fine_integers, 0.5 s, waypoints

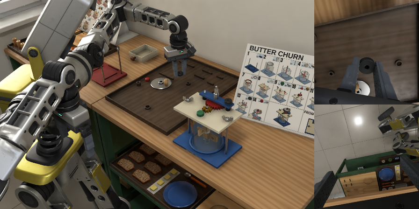R 249 -198 332, 0 0 -100, -91 41 0, 110. L 323 442 185, -1 0 -100, -76 -64 0, 24. Base. Camera 756 -806 970, -33 75 -58, 93 35 -7
24949,-19831,33155,17082,-26337,25,11000,32326,44217,18504,28475,-13238,-136,2433,0,0,0

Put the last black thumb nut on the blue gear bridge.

24946,-19838,33160,17081,-26334,20,11000,43638,34209,24833,26751,-16428,-96,1820,0,3,2
